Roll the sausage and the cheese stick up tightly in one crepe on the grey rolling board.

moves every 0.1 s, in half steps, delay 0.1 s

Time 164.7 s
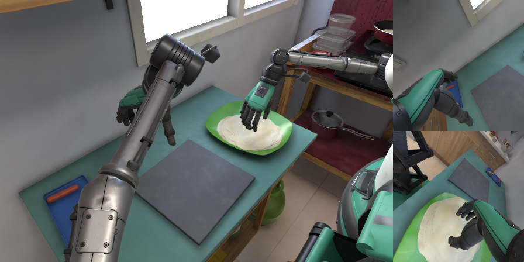C540 R556633420510599511433515427056t515512624i521582625m504584625r487583622l472584609e647584418 L478586355500600500574500433096t515512623i521394624m504394625r487393622l472396602e481557257

R472498466503500497500m500495500
R472500466503500497500t500507499i500496500m500499500r500496500l500497500
R471498467t499500500i500499500m500499500r500499500l500499500
R469496466501500499500t500501500i500499500m500499500r500497500l500497500
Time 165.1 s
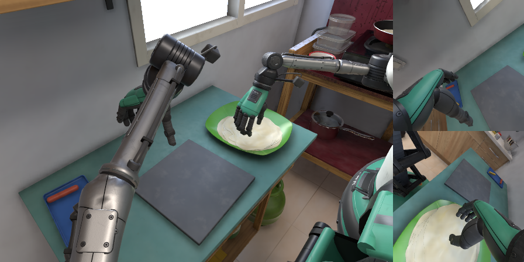C540 R550633413512598513434518427047t515517624i521578625m504580625r487578622l472581609e641585419 L478586355500600500574500433096t515512623i521394624m504394625r487393622l472396602e481557257

R472496469503500497500t501508499i500496500m500496500
R475498472503500497500t500502500i500497500
R479500476t500502500m500499500r500499500
R484500482503500500500t500497500m500498500
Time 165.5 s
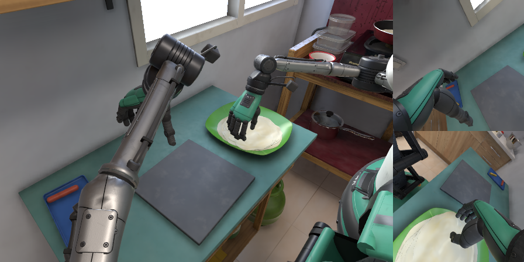C540 R544633407514598515434520428040t515521624i521575625m504577625r487576622l472578609e634586420 L478586355500600500574500433096t515512623i521394624m504394625r487393622l472396602e481557257

R492500491t500498500
hold
hold
R499498496501498499500t500501500i500499500r500499500l500499500
R495498491503496497500t500503500i500498500r500497500l500497500
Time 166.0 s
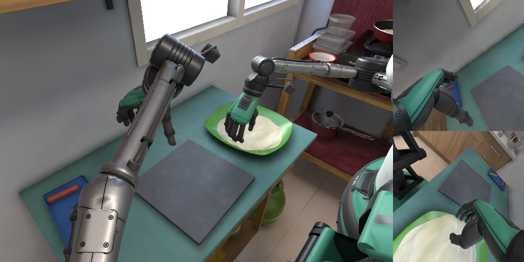C540 R543633405514598516434521428042t515519624i521575625m504575625r487576622l472578609e632587420 L478586355500600500574500433096t515512623i521394624m504394625r487393622l472396602e481557257

R492500485504494496500t500501500m500498500r500498500l500498500
R493502483506494495500t500504500i500498500m500499500r500496500l500496500
R491502481507492493500t501514498i500493499m500496499
R491502481509492495500t500503500i500496500m500496500r500496500l500496500
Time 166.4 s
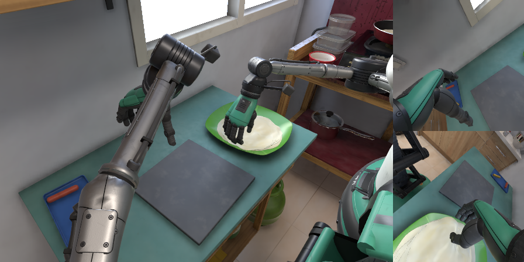C540 R541633403516597519437525426038t515521624i521573625m504574625r487573622l472575609e629587420 L478586355500600500574500433096t515512623i521394624m504394625r487393622l472396602e481557257

R491504484509492495500t500500501m500496501
R491508484509492495500t500501500i500499500m500500501r500497500l500496500
R492510485507492493500t501514497i500493499m500498499e474496501
R494510487509490492500t500503500i500496500m500495500r500496500l501496500
